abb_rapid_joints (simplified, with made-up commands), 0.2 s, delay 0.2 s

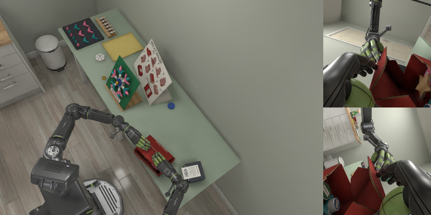R joints 95 43 -110 71 3 65 46, 548 -104 1022, 30 70 -65, -49 70 52, 86, tips 16 -4 124, 21 97 126, 4 97 125, -13 97 122, -28 96 106. L joints 68 49 -70 104 120 -26 -80, 525 39 1024, 56 -51 -65, 18 84 -51, 86, tips 15 4 124, 21 -97 125, 4 -97 125, -13 -97 121, -28 -98 106. Torso joints 396. Base. Camera 224 -346 2444, 34 34 -88, 82 -57 10
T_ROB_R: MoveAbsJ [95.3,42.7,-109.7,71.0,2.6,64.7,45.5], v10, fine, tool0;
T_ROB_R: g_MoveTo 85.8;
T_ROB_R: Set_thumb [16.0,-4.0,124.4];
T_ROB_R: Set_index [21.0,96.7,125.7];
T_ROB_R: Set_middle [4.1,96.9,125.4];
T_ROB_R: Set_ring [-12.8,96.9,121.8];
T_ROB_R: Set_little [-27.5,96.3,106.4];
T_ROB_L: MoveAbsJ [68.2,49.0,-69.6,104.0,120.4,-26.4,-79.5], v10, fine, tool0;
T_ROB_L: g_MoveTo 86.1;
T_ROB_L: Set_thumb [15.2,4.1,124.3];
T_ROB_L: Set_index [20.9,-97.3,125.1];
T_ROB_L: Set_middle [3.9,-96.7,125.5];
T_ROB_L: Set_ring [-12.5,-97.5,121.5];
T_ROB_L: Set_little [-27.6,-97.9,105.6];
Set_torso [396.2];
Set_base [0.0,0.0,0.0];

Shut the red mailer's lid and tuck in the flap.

T_ROB_R: MoveAbsJ [93.8,44.5,-108.4,73.5,1.0,64.5,39.2], v50, fine, tool0;
T_ROB_R: g_MoveTo 87.1;
T_ROB_R: Set_thumb [13.3,-3.1,124.7];
T_ROB_R: Set_index [21.8,100.7,125.1];
T_ROB_R: Set_middle [4.1,98.8,125.4];
T_ROB_R: Set_ring [-12.8,99.9,121.7];
T_ROB_R: Set_little [-27.6,100.0,104.1];
T_ROB_L: MoveAbsJ [67.8,48.8,-69.5,104.2,120.1,-28.5,-81.1], v40, fine, tool0;
T_ROB_L: g_MoveTo 70.9;
T_ROB_L: Set_thumb [16.0,-2.1,125.3];
T_ROB_L: Set_index [20.8,-96.8,125.5];
T_ROB_L: Set_middle [3.9,-96.9,125.5];
T_ROB_L: Set_ring [-12.5,-97.5,121.9];
T_ROB_L: Set_little [-28.0,-98.1,105.8];
